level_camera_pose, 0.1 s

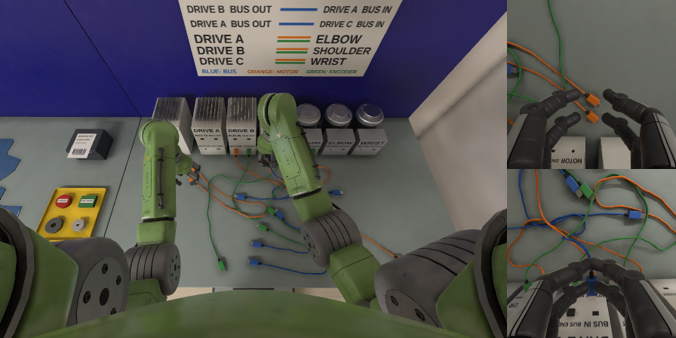R 59 652 382, 1 100 4, -100 1 1, 0, tips 18 -5 145, 18 4 146, -18 10 145, -18 -10 145. L -236 701 337, 0 100 2, -100 0 0, 28, tips 19 22 147, 18 -22 147, -18 -22 147, -18 23 147. Base. Head 0 62. Camera 1645, 0 88 47, 100 0 0
R515663345501600504400501501000t500500500i500500500m500500500r500500500 L441675334500600502400500500028t500500500i500500500m500500500r500500500 B500500500 E500500

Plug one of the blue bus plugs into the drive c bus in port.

R513666354500600505400500500001t500528481i500458466m500461471r500538472 L441675334500600502400500500029i500501500
